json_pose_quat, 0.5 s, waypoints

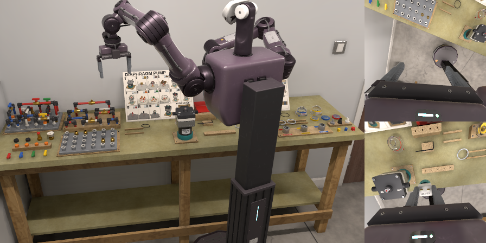R 415 -54 233, 0 0 -100, -30 -95 0, 33. L 314 466 497, 0 0 -100, 0 -100 0, 110. Base. Camera -1123 807 1064, 80 -36 -49, -41 -91 0
{"right": {"position": [0.415, -0.054, 0.233], "rotation": [0.002, 0.988, -0.152, 0.001], "gripper": 0.033}, "left": {"position": [0.314, 0.466, 0.497], "rotation": [0.000, 1.000, 0.000, -0.001], "gripper": 0.110}, "base": [0.000, 0.000, 0.000]}

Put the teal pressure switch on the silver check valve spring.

{"right": {"position": [0.439, 0.062, 0.249], "rotation": [0.002, 0.990, -0.138, 0.002], "gripper": 0.000}, "left": {"position": [0.313, 0.466, 0.497]}}
